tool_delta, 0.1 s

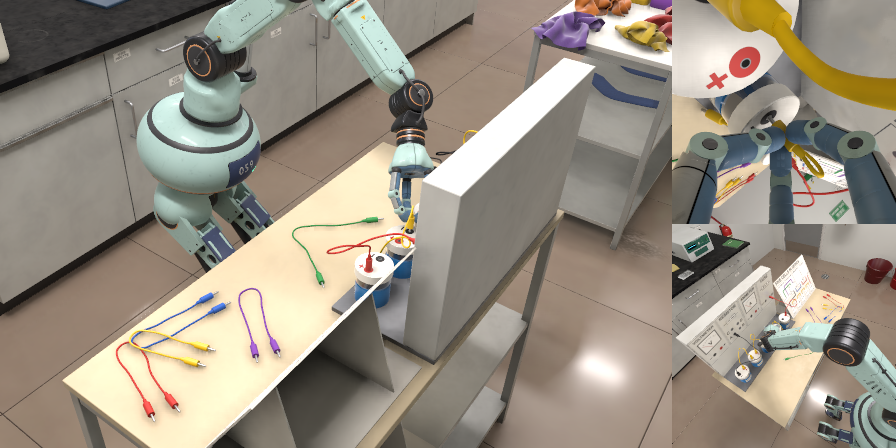R 172 853 1135, -1 65 -76, 9 -76 -64, 5, tips 0 -8 143, 11 4 145, -11 3 145. Base. Camera 984, 1 61 79, 100 -2 0

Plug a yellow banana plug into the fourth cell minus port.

R500498502500500500495t500500500i489497494m510498495 B500500500
